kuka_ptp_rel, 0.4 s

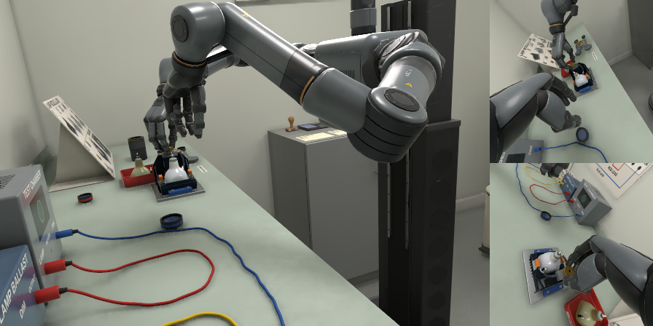R joints 84 80 -79 118 94 -46 10, 575 -142 118, -2 0 -100, 68 74 -1, 15, tips 16 30 123, 25 63 124, 6 61 124, -13 40 60. L joints 52 54 -22 114 92 -87 -11, 535 111 193, 0 0 -100, -31 95 0, 31, tips 16 -23 124, 26 -70 125, 6 -71 125, -13 -41 66. Torso joints 580. Base. Camera 637 889 322, -25 -93 -26, -95 28 -10

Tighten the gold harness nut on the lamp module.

R: PTP_REL {A1 3.39, A2 -2.88, A3 -6.38, A4 7.22, A5 -29.83, A6 -15.37, A7 58.14}
R: GRIP(0.9)
R: SET_ring({ring_x -0.1, ring_y 0.9, ring_z -1.5})
L: PTP_REL {A1 -0.07, A2 0.01, A3 0.02, A4 -0.05, A5 0.01, A6 0.03, A7 -0.09}
